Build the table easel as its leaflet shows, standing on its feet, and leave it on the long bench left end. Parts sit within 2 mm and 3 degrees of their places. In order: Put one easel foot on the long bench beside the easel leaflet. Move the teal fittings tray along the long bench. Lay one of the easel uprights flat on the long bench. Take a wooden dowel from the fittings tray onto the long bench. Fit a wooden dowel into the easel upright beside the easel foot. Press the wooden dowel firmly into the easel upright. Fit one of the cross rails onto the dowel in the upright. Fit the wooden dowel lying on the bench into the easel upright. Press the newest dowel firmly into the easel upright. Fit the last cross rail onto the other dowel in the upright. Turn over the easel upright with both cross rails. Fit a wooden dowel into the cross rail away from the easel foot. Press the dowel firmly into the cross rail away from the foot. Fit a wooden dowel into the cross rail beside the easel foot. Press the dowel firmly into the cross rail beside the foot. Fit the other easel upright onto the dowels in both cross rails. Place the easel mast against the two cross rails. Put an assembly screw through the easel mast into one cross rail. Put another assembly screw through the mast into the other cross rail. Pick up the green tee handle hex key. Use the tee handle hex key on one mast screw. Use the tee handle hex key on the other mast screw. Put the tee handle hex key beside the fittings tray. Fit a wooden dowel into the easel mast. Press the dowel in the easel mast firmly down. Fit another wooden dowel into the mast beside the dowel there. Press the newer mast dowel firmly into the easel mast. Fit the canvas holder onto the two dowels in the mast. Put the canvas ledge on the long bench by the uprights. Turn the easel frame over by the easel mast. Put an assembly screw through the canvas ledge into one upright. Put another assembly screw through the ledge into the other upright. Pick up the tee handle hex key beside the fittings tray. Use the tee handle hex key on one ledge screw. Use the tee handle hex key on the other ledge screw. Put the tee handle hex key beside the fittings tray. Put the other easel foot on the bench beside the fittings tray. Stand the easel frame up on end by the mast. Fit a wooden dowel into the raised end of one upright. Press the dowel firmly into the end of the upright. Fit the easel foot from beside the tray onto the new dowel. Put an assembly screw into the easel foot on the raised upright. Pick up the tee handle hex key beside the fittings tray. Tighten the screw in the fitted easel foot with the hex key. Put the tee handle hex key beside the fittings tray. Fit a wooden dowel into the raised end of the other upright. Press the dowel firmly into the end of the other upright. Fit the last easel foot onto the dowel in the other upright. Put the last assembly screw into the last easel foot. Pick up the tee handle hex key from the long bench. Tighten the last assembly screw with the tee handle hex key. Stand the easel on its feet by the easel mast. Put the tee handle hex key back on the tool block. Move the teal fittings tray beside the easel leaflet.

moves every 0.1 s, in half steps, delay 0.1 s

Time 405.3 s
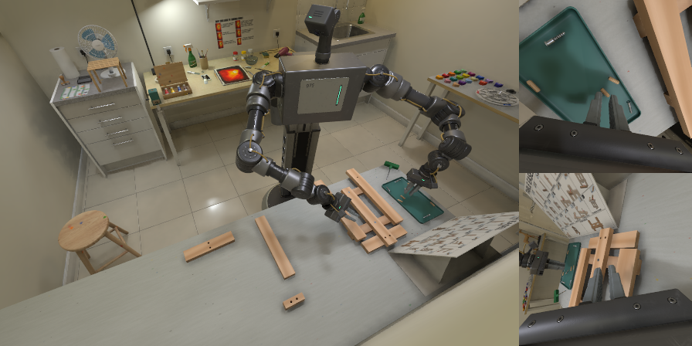C546 R598710382581559490446566447013e488651417 L679730430482598500405483528014e716652483

R506476456546526492500 L498494498541430489500e477450423
R503484474525516494500 L498492498541430489500e474452428
R500492488511508498500 L498492498538434491500e472458432
L496496499536438490500e470468442
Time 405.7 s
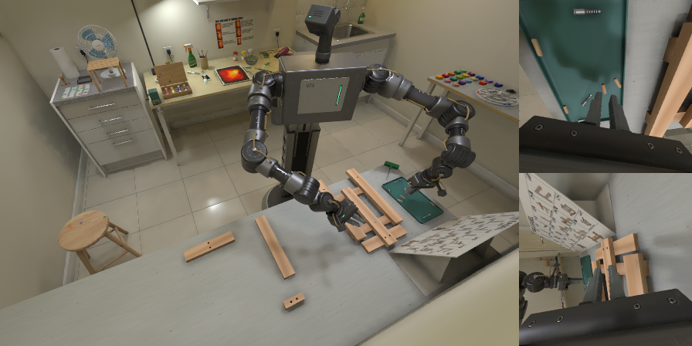C546 R599707376582557493443577470013e492651416 L679729430484597517402487483014e713645472

R500498500500500500500 L496502499532446491500e470482452
L496520499523460494500e472494461
L496536499515474497500e477500469
L498538500507488497500e483506481
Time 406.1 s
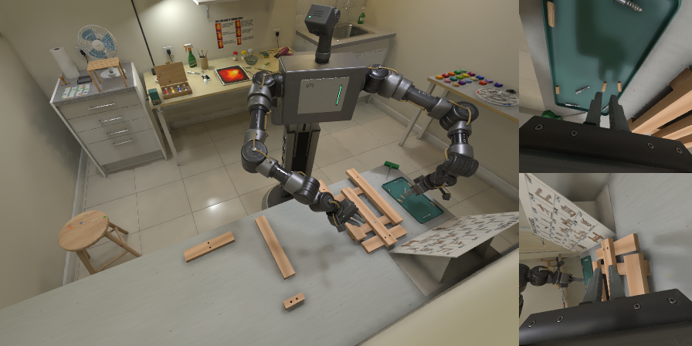C546 R599707375582557493443577471013e492651416 L678732430480593531414499448014e706641460

L500530500e490506490
L500516502500498500500
L500506502
hold
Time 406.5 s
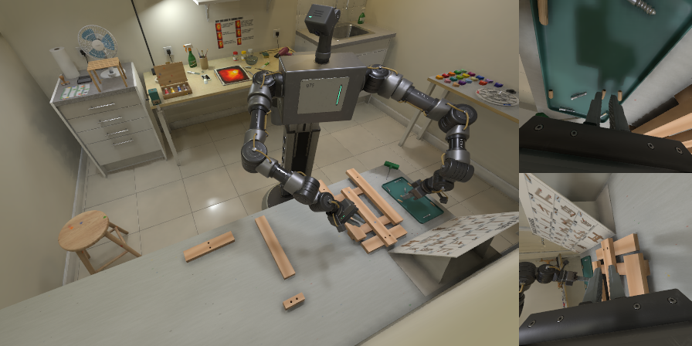C546 R599707375582557493443577471013e492651416 L678736430480593532416500446014e705642459

hold
L502504500500504500500
L504508503500506500500e497496495
L506512503e497494495
L504514501500502500500e495496493
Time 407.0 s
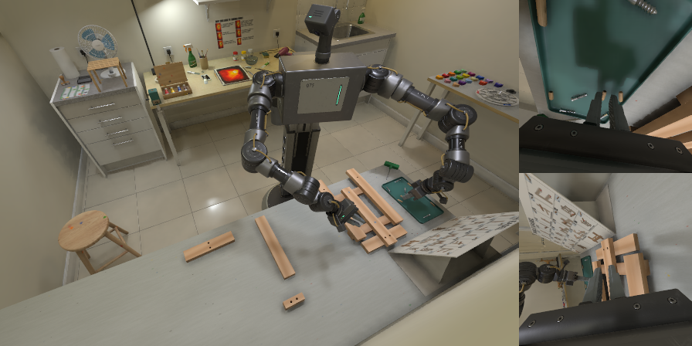C546 R599707375582557493443577471013e492651416 L679737430481593532414500448014e704641458

L502514500e495498495
L502510500e497496495
hold
hold
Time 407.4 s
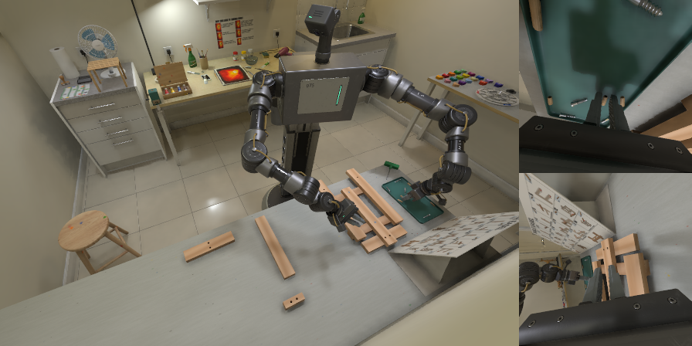C546 R599707375582557493443577471013e492651416 L680740430481593532414500449014e704641457

hold
L500500500500500500486
hold
hold
hold
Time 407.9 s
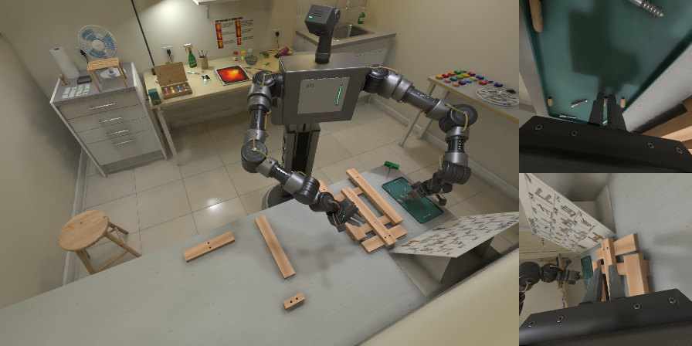C546 R599707375582557493443577471013e492651416 L680740430481593532414500449006e704641457

L500498502
L500488502
L500474500e506476501
L498450500e510454502
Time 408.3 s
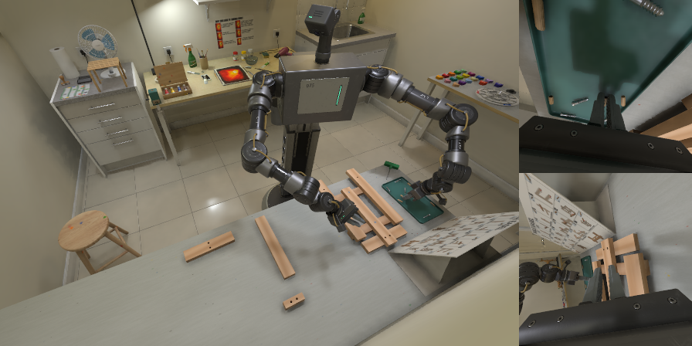C546 R599707375582557493443577471013e492651416 L680738430481593532414500449006e704640457

L498426500e512434500
L498404500498502500500e516420511
L494396497496504499500e518418511
L483414483486510501500e515434517
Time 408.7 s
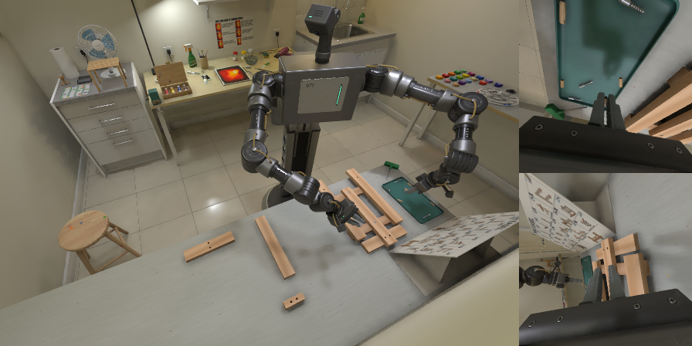C546 R599707375582557493443577471013e492651416 L679720430481593530414499450006e707625459

L472442464473518503500e515458519
L461472446459524505500
L450490436450528505500
L447498432446530505500
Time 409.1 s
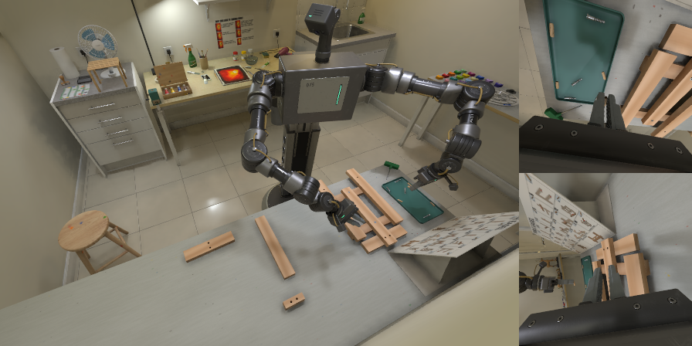C546 R599707375582557493443577471013e492650416 L672713421482598509407487465006e710619463

L444498427442532506500
L444498427442532506500
L446496429444532506500
L444496429442532506500
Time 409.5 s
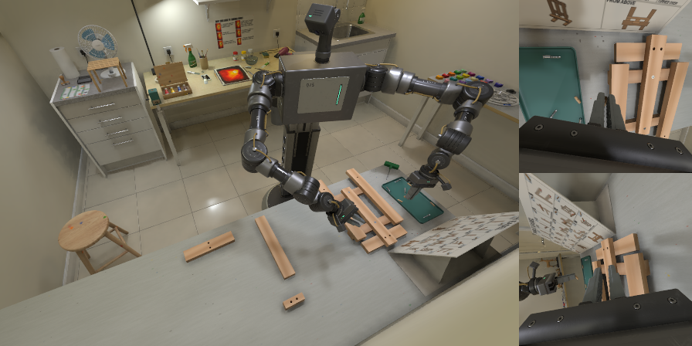C546 R599707375582557493443577471013e492650416 L661712406478595477403476494006e712623466

L443496431442532506500
L443496433442532506500
L445494435444532506500
L445494435442532506500
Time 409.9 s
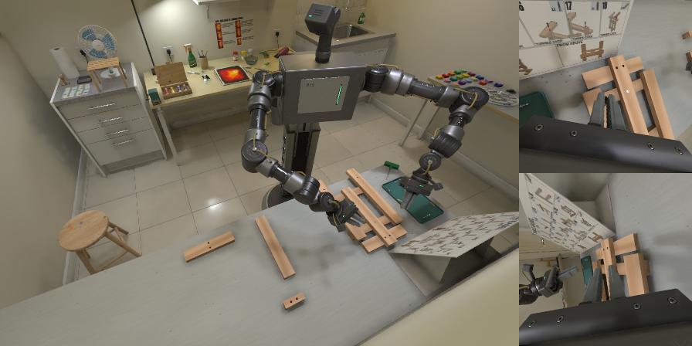C546 R599707375582557493443577471013e492650416 L650711393466580450406476525006e713630468

L445492435442532506500
L442490437442532506500
L442492437444532504500
L447500444448528505500
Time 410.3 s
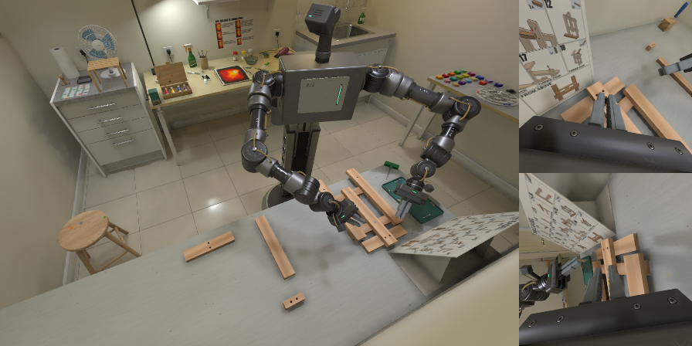C546 R599707375582557493443577471013e492650416 L638709380451556433416488552006e711641467

L454512453457524504500
L467544470467518502500
L480572484479510502500
L491576494e468556486
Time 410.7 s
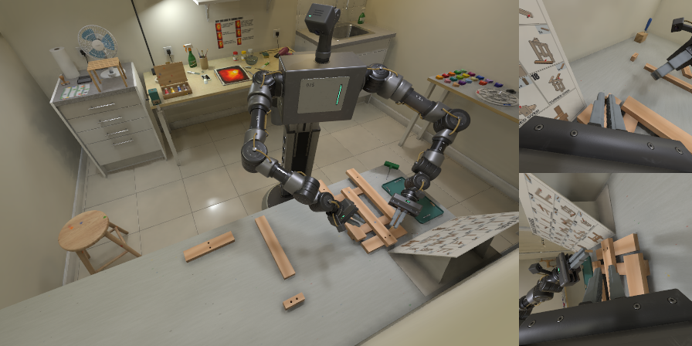C546 R599707375582557493443577471013e492650416 L632714373441540430423499564006e706650464

L498558498
L502538498
L502524500
L500510500
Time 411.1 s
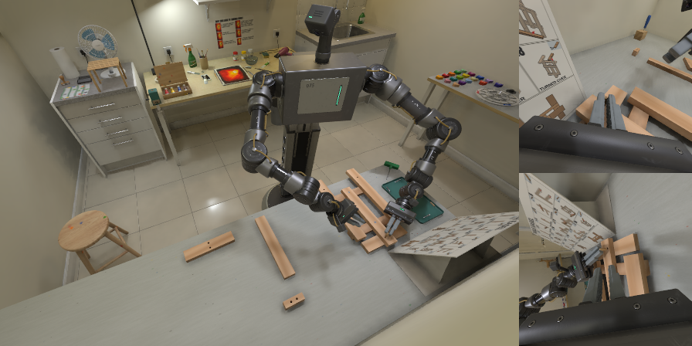C546 R599707375582557493443577471013e492651416 L631725373440537429423500564006e701659462

hold
hold
hold
L500500498500500498500
L501502496
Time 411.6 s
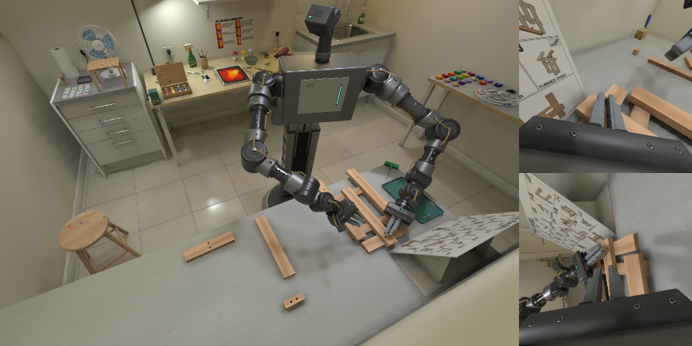C546 R599707375582557493443577471013e492651416 L631726373441538429423500564006e701659462

L501504496
L500508498
L500512500
L500514502
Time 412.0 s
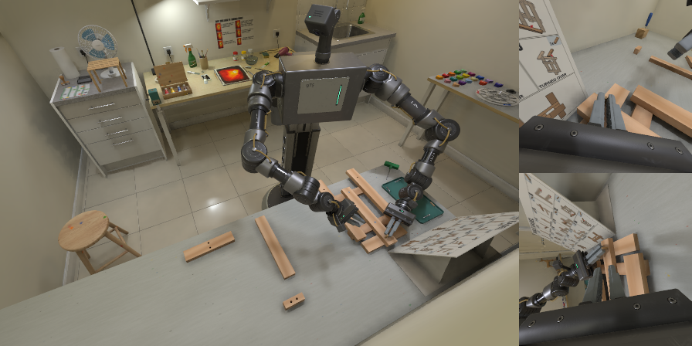C546 R599707375582557493443577471013e492651416 L631727372441538429423500564006e700660461

L500516500500500498500
L500516500
hold
hold
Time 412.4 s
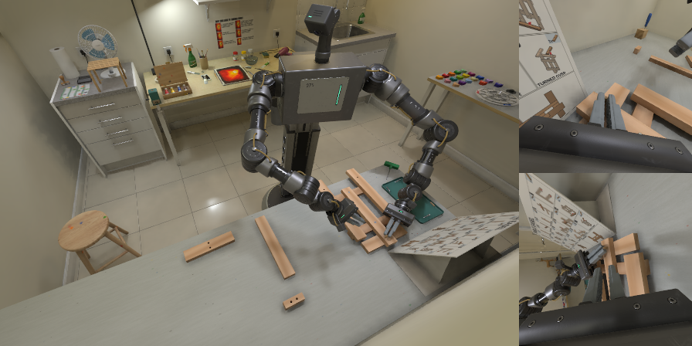C546 R599707376582557493443577471013e492651416 L631728372441537429423501564006e699661461

L500506500
L500502500
L500500500
hold
hold
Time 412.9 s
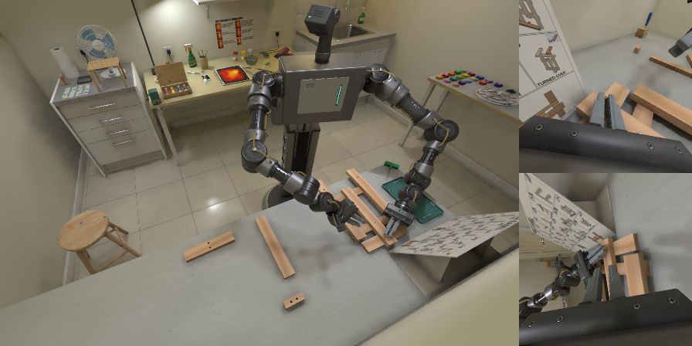C546 R599707375582557493443577471013e492651416 L631728372441538429423501564006e700661461

L500500500500500500515
L500500500500500500508
hold
hold
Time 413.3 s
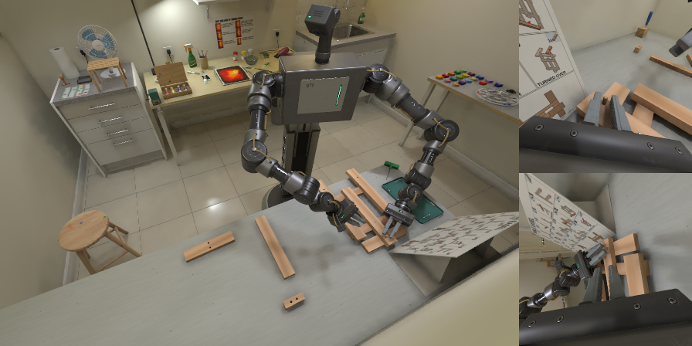C546 R599707375582557493443577471013e492651416 L631728372441538429423501564021e700660461

hold
hold
L500498500
L500492500
L500484500
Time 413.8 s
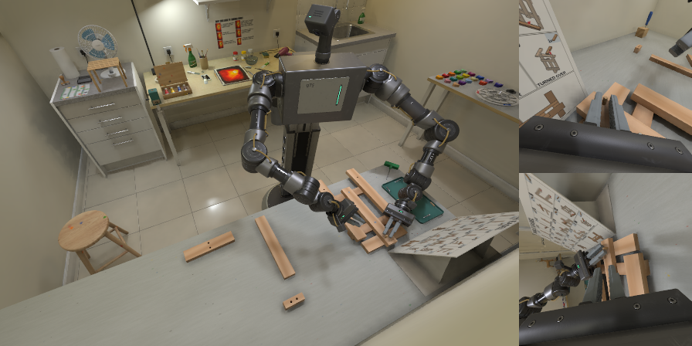C546 R599707375582557493443577471013e492651416 L631727372441538429423501564014e700660461

L501478496
L501478492498500502500
L503490484495500505500
L505504481493500507500
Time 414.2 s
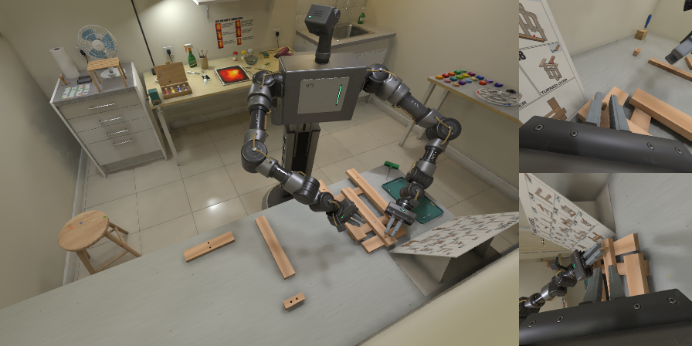C546 R599707375582557493443577471013e492651416 L631724371441537429423501564014e701658461

L503516484
L499522492
L498526498
L500532502
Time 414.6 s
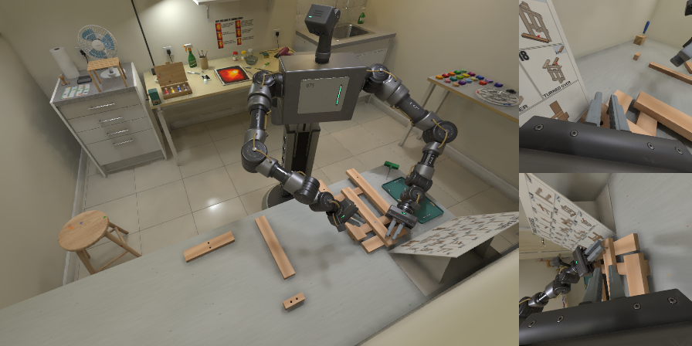C546 R599707376582557493443577471013e492651416 L632725368439532427424501564014e698662461

L500536502
L500536502
hold
L500526502
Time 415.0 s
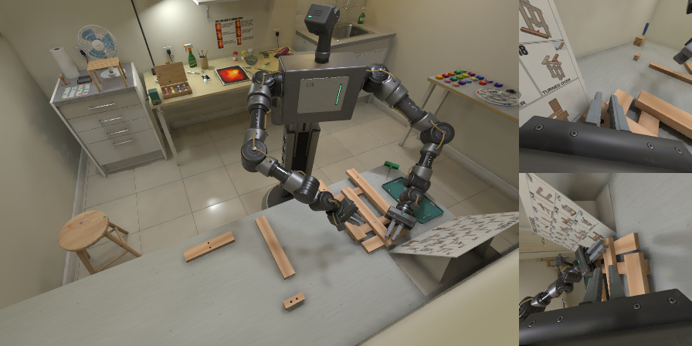C546 R599706376582557493443577470013e492651416 L632727368439531427423501564014e697664461

L500512502
L499496504
L499484504
L501476504
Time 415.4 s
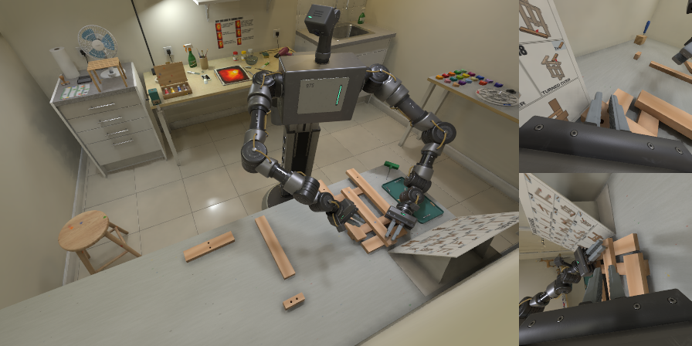C546 R599707375582557493443577471013e492651416 L632726368439533428423500564014e698663461

L502480502
hold
hold
hold
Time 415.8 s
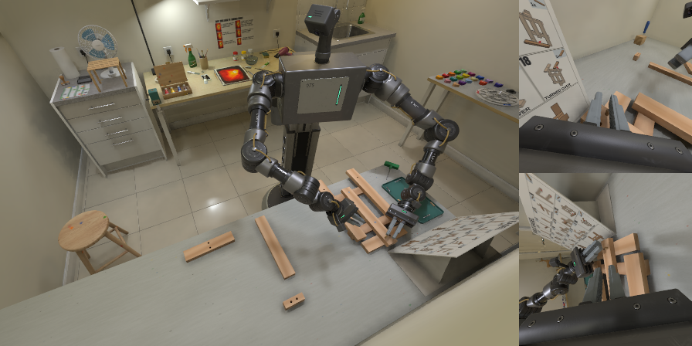C546 R599707375582557493443577471013e492651416 L632723369440534428423501564014e699660461

hold
L506478513502500498493
L517460529507500493500
L542472562517500487500e557432535
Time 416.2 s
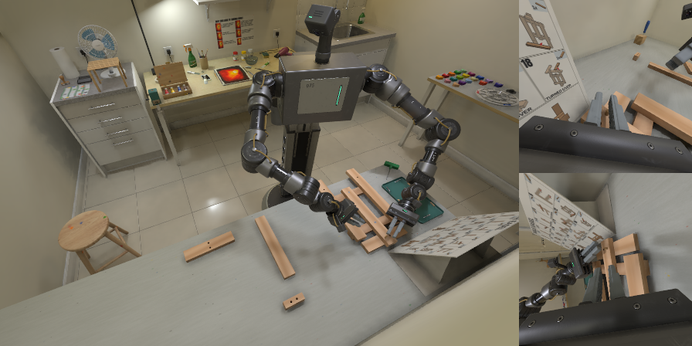C546 R599707375582557493443577471013e492651416 L633720371440536428423501564004e703657463

L563498590526500480500
L576514607531500475500
L580518610533500473500
L578518609533500473500
